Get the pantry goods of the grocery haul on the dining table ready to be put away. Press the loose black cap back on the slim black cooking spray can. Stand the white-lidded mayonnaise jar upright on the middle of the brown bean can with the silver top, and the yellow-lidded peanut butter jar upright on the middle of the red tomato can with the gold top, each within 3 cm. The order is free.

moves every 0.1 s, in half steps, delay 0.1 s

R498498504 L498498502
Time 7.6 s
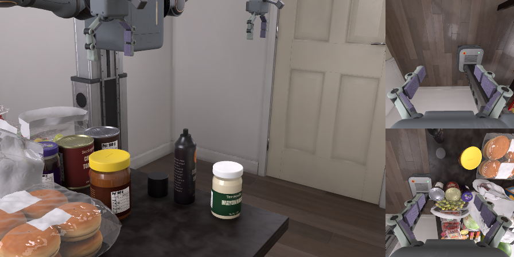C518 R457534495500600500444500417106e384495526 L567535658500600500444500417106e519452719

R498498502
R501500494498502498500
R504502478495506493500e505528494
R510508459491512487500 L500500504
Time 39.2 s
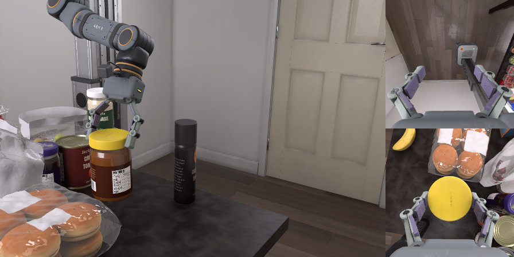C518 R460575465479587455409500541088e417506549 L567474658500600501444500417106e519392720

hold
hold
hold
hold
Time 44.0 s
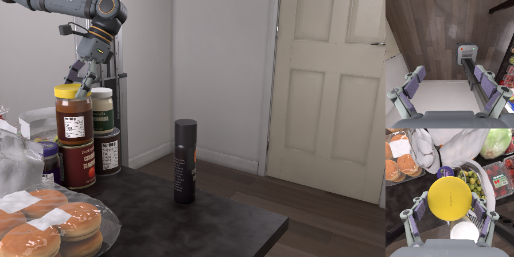C518 R429558508459587471441500581088e378491552 L567474658500600500444500417106e519392719

hold
hold
R500494502
R502478504
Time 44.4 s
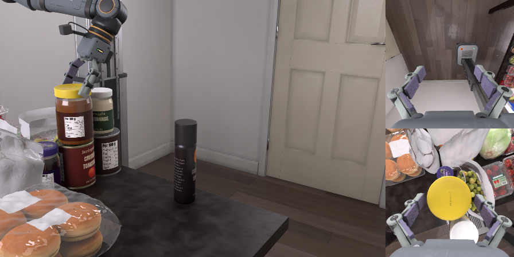C518 R429558508459586471441499581106e378491552 L567474658500600500444500417106e519392719

R503458508
R507436511
R509422513
R507420511
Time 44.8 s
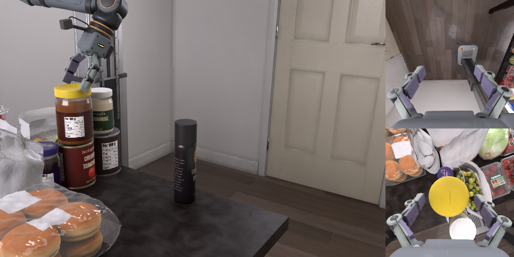C518 R430553509459587471441500581106e377487549 L567474658500600500444500417106e519392719

R503428508
R499450506
hold
hold
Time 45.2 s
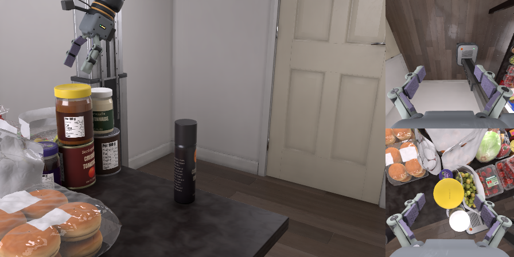C518 R431543510459586470441500581106e376472537 L567474658500600500444500417106e519392719

R498494502
hold
hold
hold
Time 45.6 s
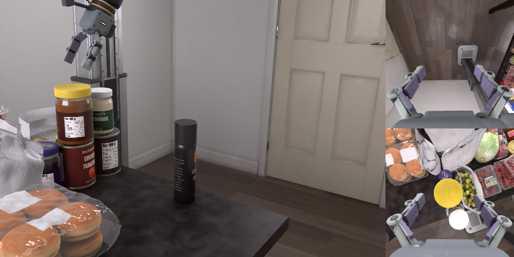C518 R431541511459587471441499581106e377469535 L567474658500600500444500417106e519392719

hold
hold
hold
hold
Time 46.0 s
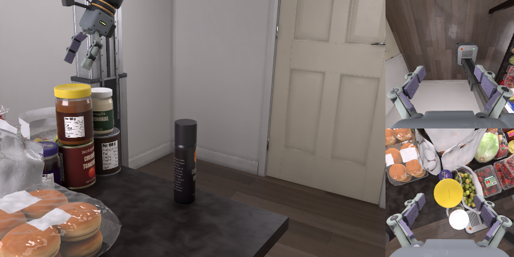C518 R431541510459587471441499581106e377469535 L567474658500600500444500417106e519392719

hold
hold
hold
hold
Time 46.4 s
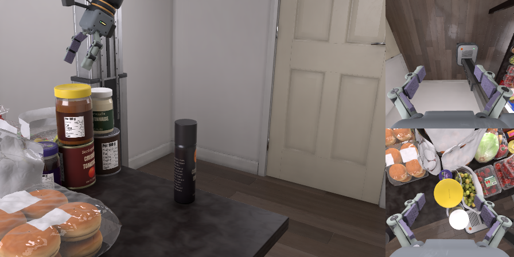C518 R431541510459587471441499581106e377469535 L567474658500600500444500417106e519392719

done
